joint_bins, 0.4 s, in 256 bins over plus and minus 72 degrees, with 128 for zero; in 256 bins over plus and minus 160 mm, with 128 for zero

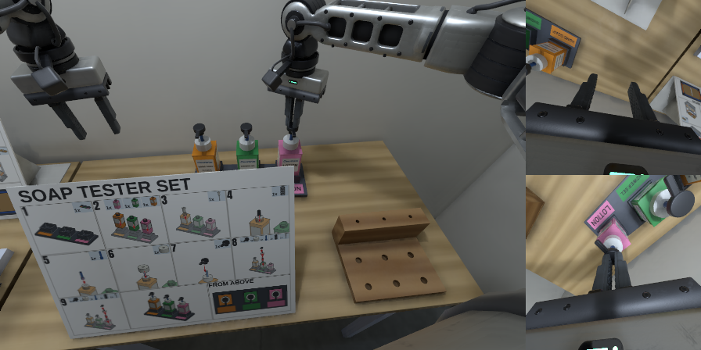R joints 91 38 -93 77 -89 88 83, 534 -226 201, 0 0 -100, 69 72 0, 7. L joints 96 27 -93 67 -85 92 39, 556 168 252, 0 0 -100, 2 100 0, 50. Torso joints 485. Base. Head -17 49. Camera 115 -23 535, 63 -20 -75, -30 -96 0

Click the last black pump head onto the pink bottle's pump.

127 128 128 127 127 127 128 19 128 128 128 127 128 128 128 116 128 128 128 128 128 128
